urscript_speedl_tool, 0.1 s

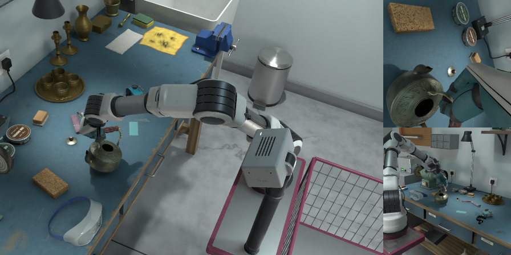R -173 1102 1073, 46 80 38, -88 38 28, 0, tips 16 45 122, 21 51 126, 7 47 124, -13 49 120. Camera 1242, 9 69 72, 99 -12 0

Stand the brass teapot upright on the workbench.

speedl(in_tool([0.000, 0.000, 0.000, 0.00, 0.00, 0.00]), a=5)
rq_move(255)
set_thumb([0.000, 0.000, 0.000])
set_index([0.000, 0.000, 0.000])
set_middle([0.000, 0.000, 0.000])
set_ring([0.000, 0.000, 0.000])
